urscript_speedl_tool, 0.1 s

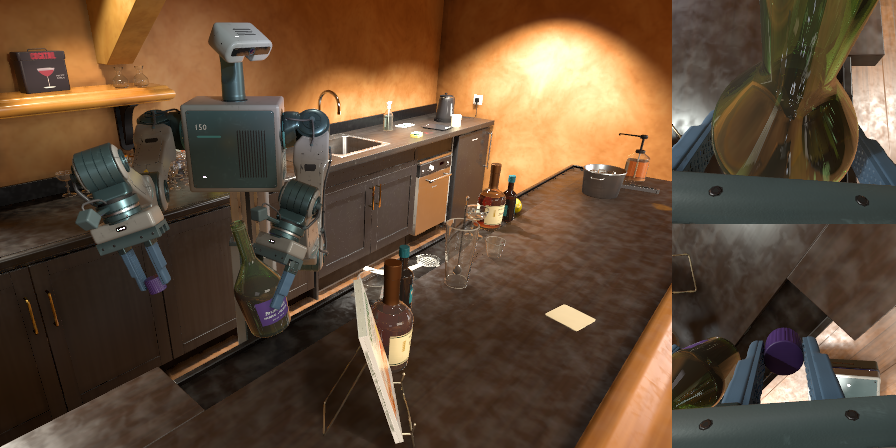R -320 413 734, 32 94 -11, -95 32 -2, 30. L -148 492 815, -36 80 -49, -69 12 71, 95. Camera 662, 0 38 92, 100 0 0

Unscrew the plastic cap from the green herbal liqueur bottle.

speedl(in_tool([-0.026, 0.089, 0.210, -0.33, -0.13, 0.04]), a=5) # right
rq_move(255) # right
speedl(in_tool([-0.125, 0.117, -0.024, -0.13, 0.22, -0.64]), a=5) # left
rq_move(58) # left
